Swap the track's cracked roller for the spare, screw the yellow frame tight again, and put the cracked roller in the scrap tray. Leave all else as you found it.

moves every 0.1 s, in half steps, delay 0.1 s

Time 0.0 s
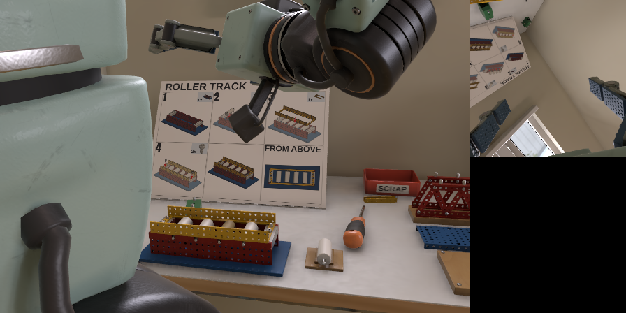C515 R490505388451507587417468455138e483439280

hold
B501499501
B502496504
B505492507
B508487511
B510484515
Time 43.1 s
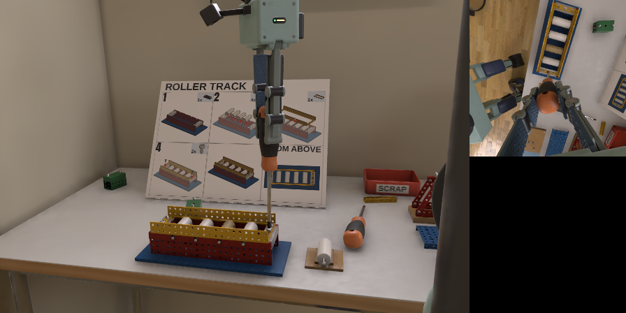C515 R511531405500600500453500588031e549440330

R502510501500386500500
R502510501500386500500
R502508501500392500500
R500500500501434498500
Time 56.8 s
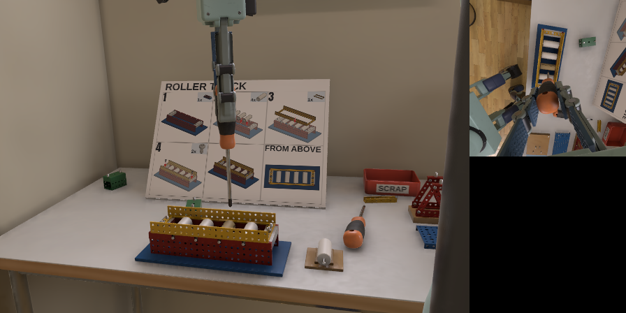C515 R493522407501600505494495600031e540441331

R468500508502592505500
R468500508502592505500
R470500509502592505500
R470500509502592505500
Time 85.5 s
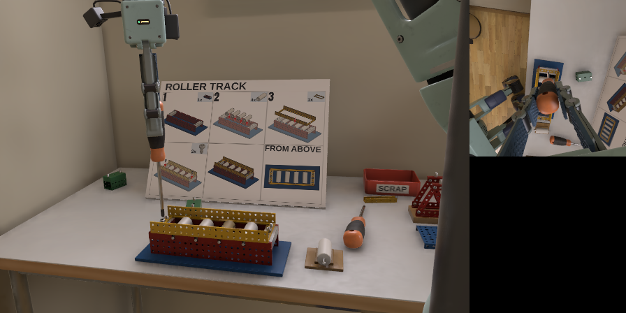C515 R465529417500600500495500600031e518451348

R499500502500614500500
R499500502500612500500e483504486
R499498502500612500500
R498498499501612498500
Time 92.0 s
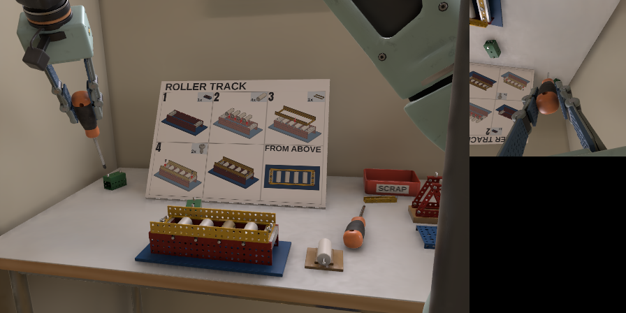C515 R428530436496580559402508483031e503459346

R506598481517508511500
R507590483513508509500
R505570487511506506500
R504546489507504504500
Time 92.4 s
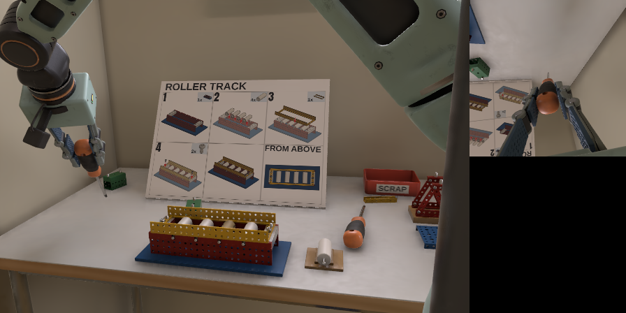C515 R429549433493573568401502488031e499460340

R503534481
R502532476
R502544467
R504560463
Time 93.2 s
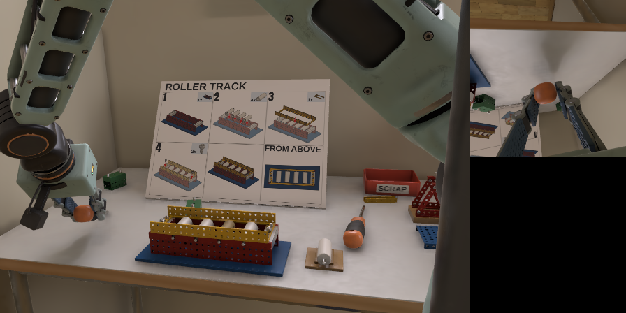C515 R430573421493570571401500490031e488469331

R500522496
R501506498
hold
hold
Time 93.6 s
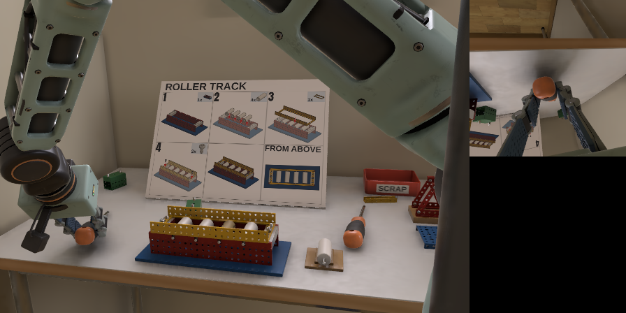C515 R430578421493570571401500490031e486470330

R500502500
R500506500
R500510500
R500512500
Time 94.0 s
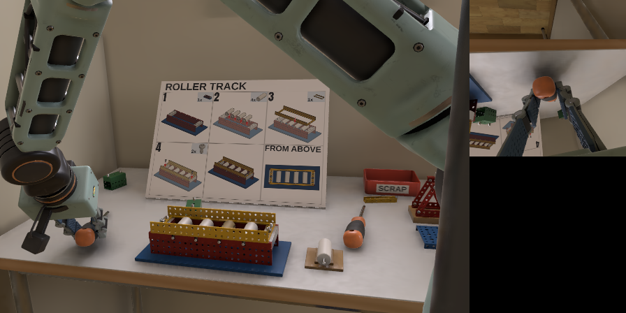C515 R430578421493570571400500490031e486470330

R500512500
R501512498
R501512498
R500512500
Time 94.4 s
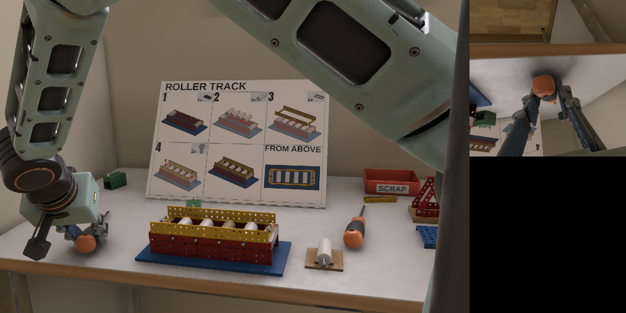C515 R430581420493570571401500490031e485472330

R500500500500500500500
hold
hold
hold
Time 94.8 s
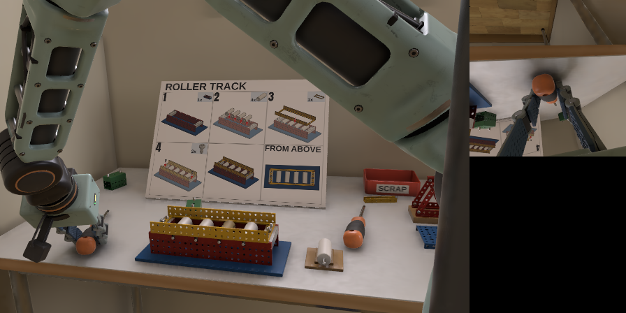C515 R430581420493570571400500490031e484472330

hold
hold
R500498500500500500514
hold
R500500500
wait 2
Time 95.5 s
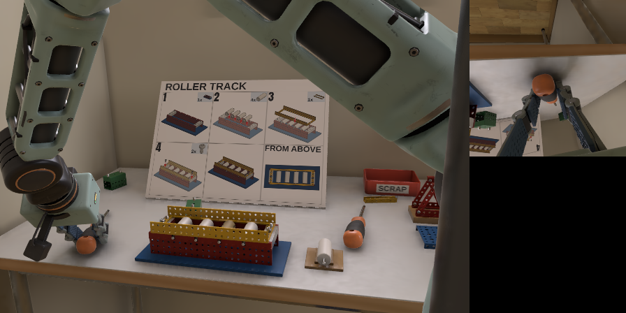C515 R430581420493570571400500490031e485472330

hold
hold
hold
hold
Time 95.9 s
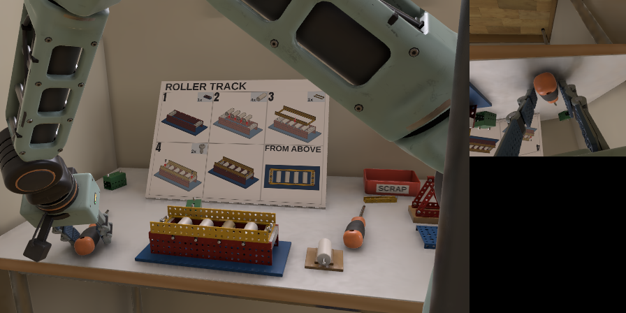C515 R430581420493570571400500490045e485472330

R500490491
R502478480
R503458470
R504438468
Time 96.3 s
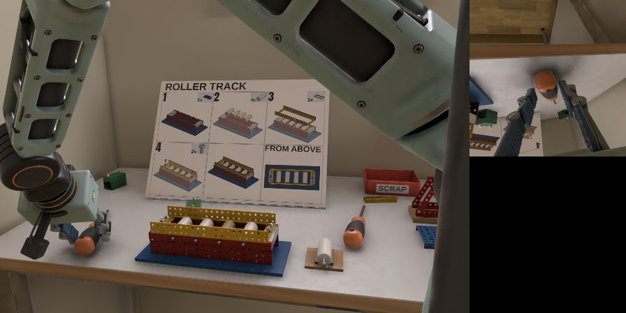C515 R430577417493570571401500490045e488468328

R503418479497500501500
R506406489496504503540
R527408497489518517540
R551424499477534533540
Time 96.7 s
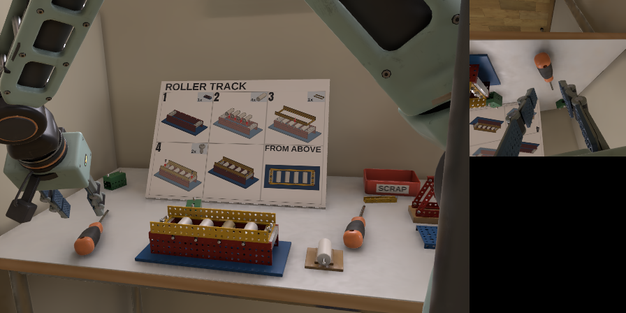C515 R431561413492571570400498491048e497460328

R575454500468552546531
R590482499461566554500
R595498498457572554500
R598502497454576550500
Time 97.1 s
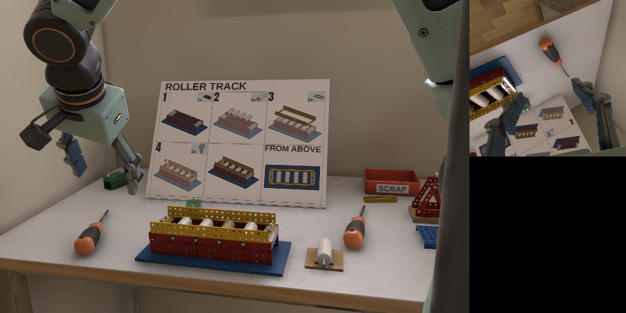C515 R446550413490582556410469530090e516448332

R598502497453580543500
R598502497452582537500
R598502497452582533500
R595502498451582528500
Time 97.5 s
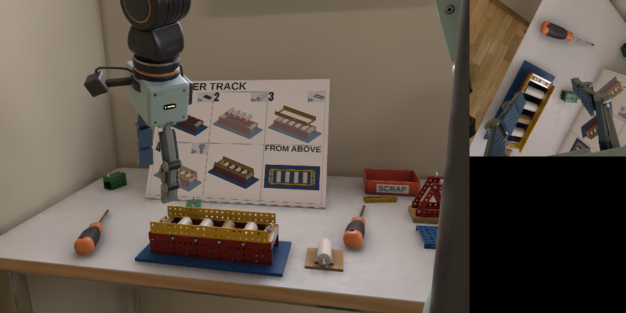C515 R468550412485593532458464584090e532443334

R588512498453580520500
R576526499456574514500e494504519
R544534499471546507500
R511534501
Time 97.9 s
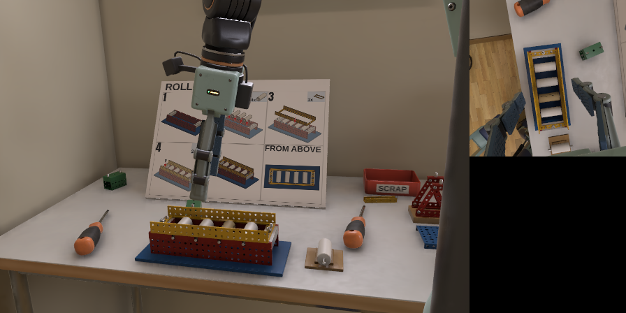C515 R487553411480598509519495598090e537442337

R499522502
R500508500501500498500
hold
hold
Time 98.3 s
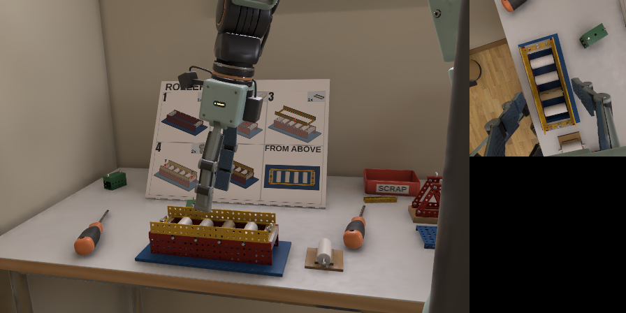C515 R488558411480598505526500597090e534443340

R499514502
R496528503500498500500
R497538501
R500540500
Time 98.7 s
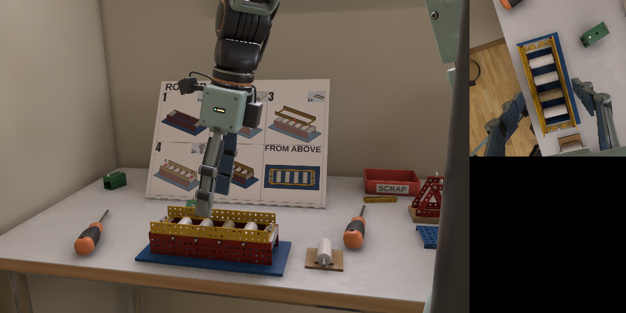C515 R488561411480598505526500597090e532444341

R500532500
R500522500
R500512500
hold
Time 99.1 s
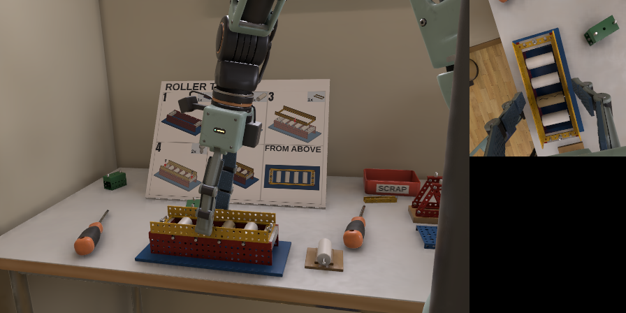C515 R488568411481598505525500597090e529446344

hold
R500498500500500500470
hold
R500500500
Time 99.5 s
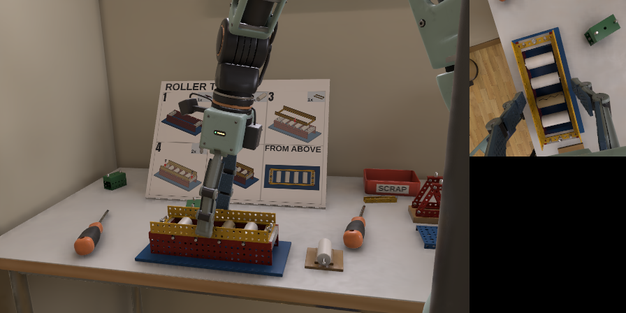C515 R488568411480598505525500597083e529446344

hold
hold
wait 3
R500498500
R500494500
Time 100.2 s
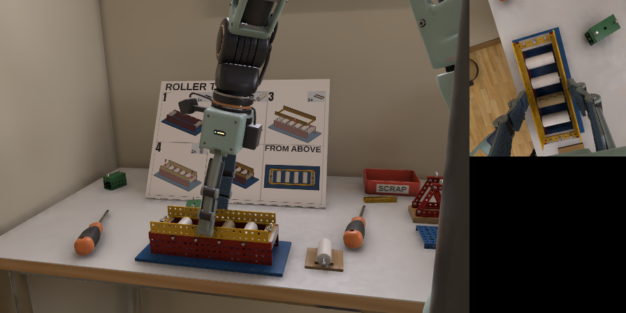C515 R488568411480598505525500597073e529446344

R500490500
R500488500
R500488500
R500488500
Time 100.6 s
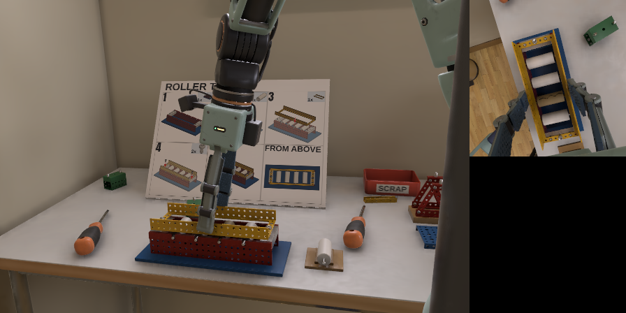C515 R488566411480598505525500597073e530445343

R500490500
hold
hold
hold
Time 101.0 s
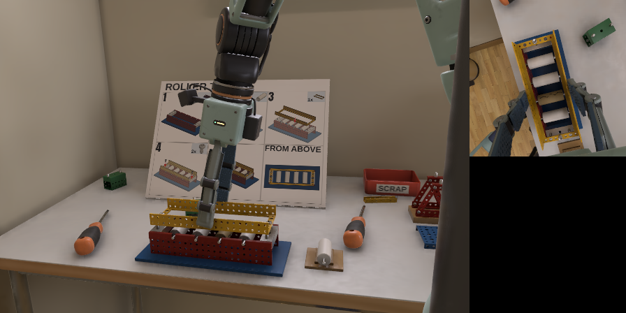C515 R488565411480598505525500597073e531445343

R500482500
R504462502
R520442504
R543436510
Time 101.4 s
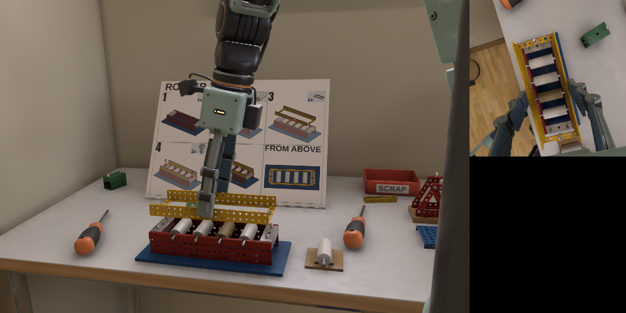C515 R490557412480598506525500597073e535443340

R570452518
R589476524
R602490527
R604494528
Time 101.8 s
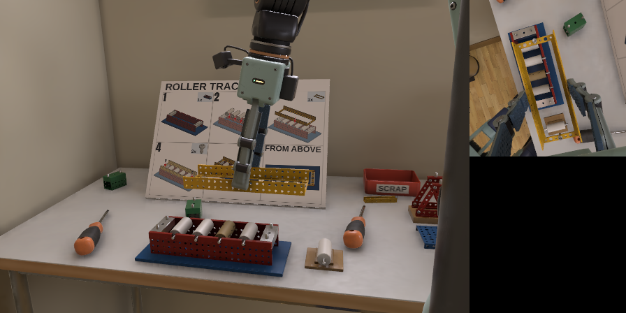C515 R505550416480598505525500597073e541442337

R604494528498500499500
R602494527
R602496527
R604496528
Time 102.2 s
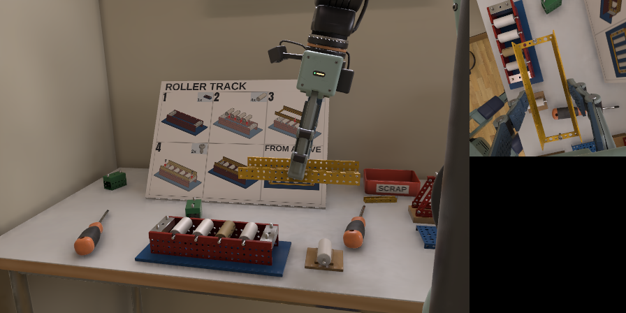C515 R528549421480598504525501597073e545442339

R604496528
R604494528e498508533
R601494528e495512543
R597496535
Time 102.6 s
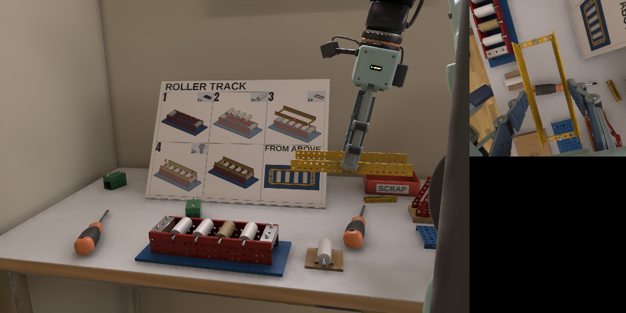C515 R551548427480598504525501597073e546443345

R594498549
R583500562500500500500
R569502577
R559506587
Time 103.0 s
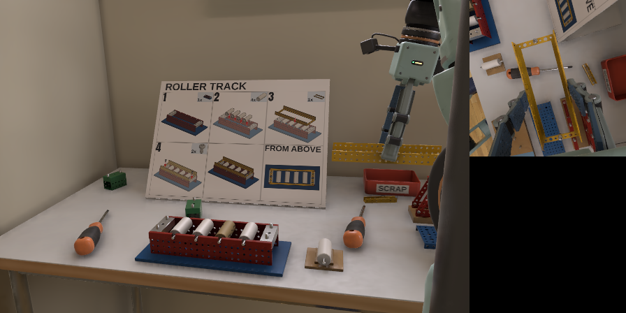C515 R571547439479598503525502597073e546448360

R551508594
R544510598503500499500e521566587
R540516597
R535522597
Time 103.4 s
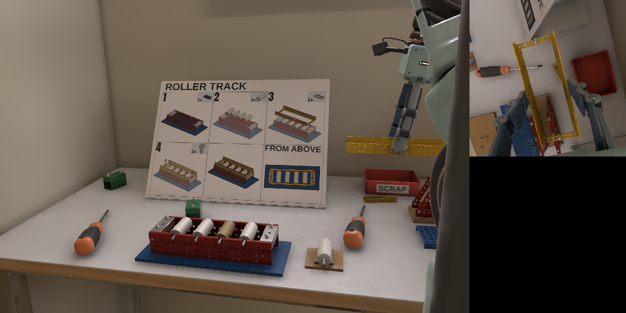C515 R582549459480598503524502597073e551462381

R532532595503500499500
R526544590
R519554577
R513560560
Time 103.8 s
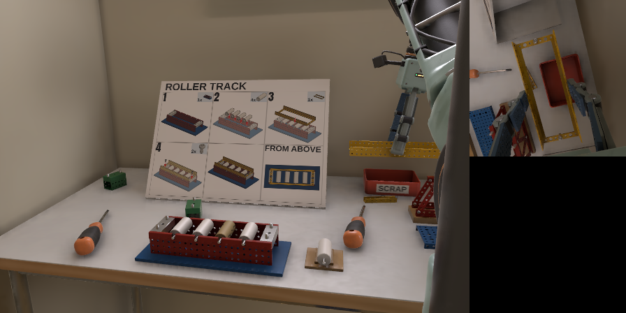C515 R589557479480598503524502597073e561482398

R507550533
R500534512
R499516502
hold
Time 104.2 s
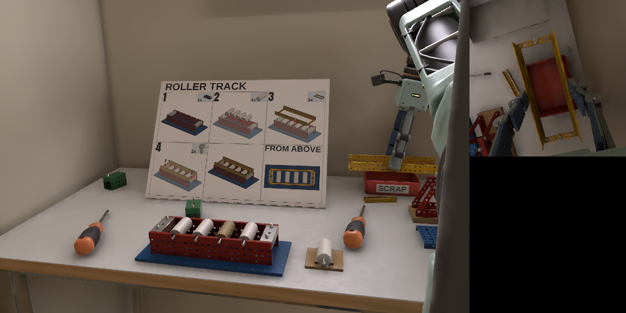C515 R590567485480598504524501597073e567494404

hold
hold
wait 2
R499500502
R498500504
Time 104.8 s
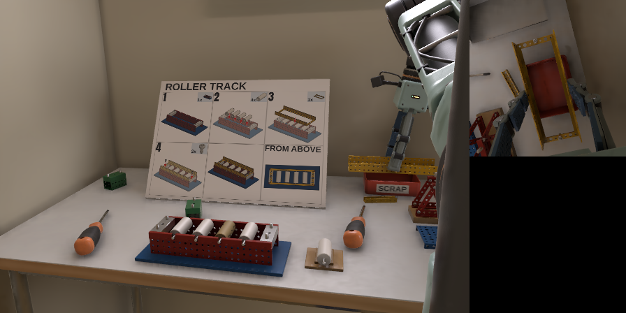C515 R590567486480598504524501597073e566493403

R498504504
R499510502502500501500
R500512500
R500510500
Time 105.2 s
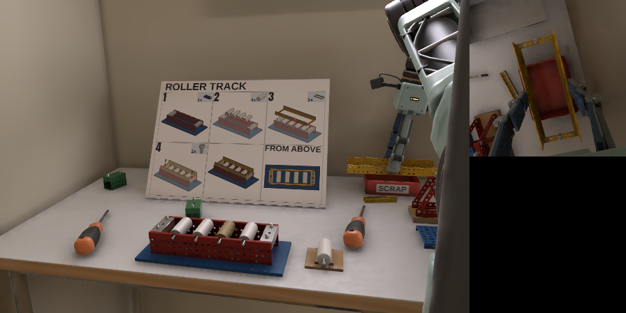C515 R590569486480598505525500597073e566494404

R500510500
R500512500
R500512500
R498512499
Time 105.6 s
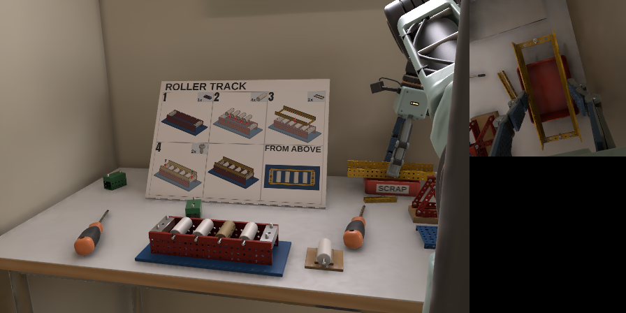C515 R590571486480598505524500597073e566494404

R500498500
R500498500
hold
hold
R500500500
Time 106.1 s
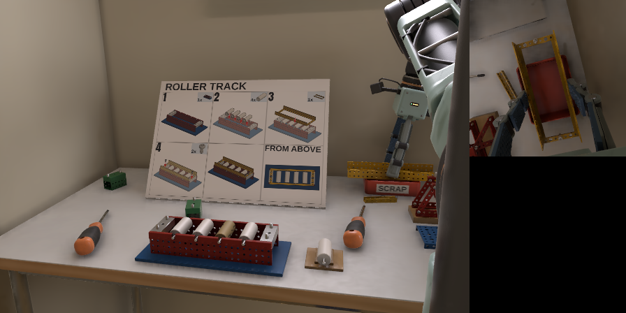C515 R590571486480598505524500597073e566494404

hold
R500500500500500500515
hold
hold
hold
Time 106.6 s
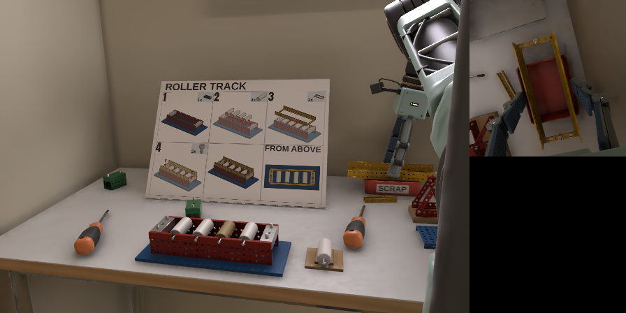C515 R590571486480598505524500597088e566494404

R500498500
R498486499
R499472497
R498452492500504500500
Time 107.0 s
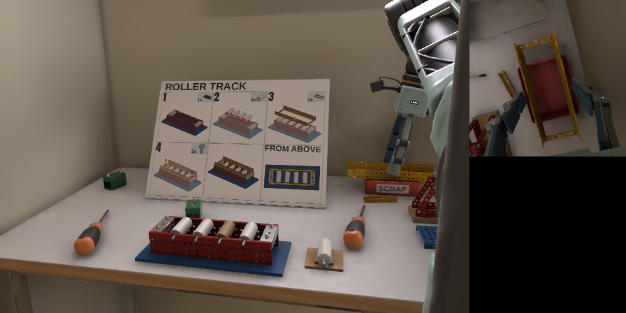C515 R590569486480598505524500597088e566494404

R494438483498508499460
R480438457497516496460
R467452432497526496460
R460466416497532496460
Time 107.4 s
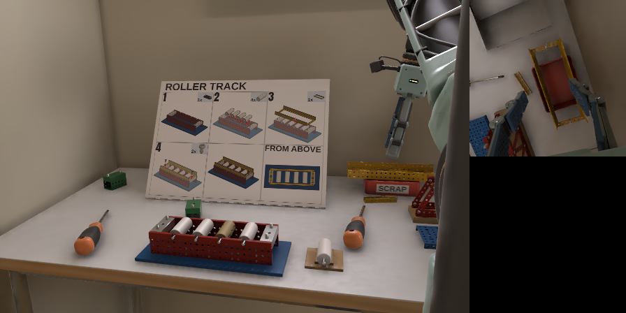C515 R587557479482598506534501594074e562483399

R458476411497534496460e428410424
R453484412497534496500
R445488417495536497500
R438490422495536497500
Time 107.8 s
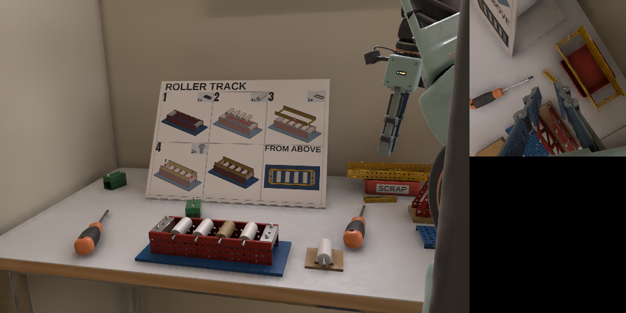C515 R576553460486598510557500582028e546462381

R429494429497536496500
R424498435497536496500
R421502440498534499500
R419502444498534499500e476474427
